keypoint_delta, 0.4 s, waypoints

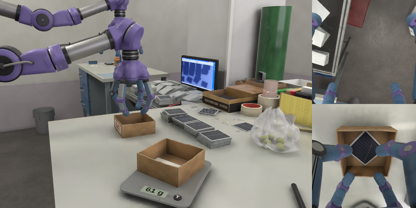R -89 273 942, 1 100 0, 92 -1 -39, 69, tips 0 -44 179, 44 0 179, 0 44 179, -44 0 179. L -192 101 1485, 0 100 0, -2 0 -100, 195, tips 0 110 179, 110 0 179, 0 -110 179, -110 0 179. Camera 361, 0 26 96, 100 0 0

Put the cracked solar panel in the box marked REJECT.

R481468492494500502502500498t500500500i499499500m500500500r500499500 L500500500499501501499500501
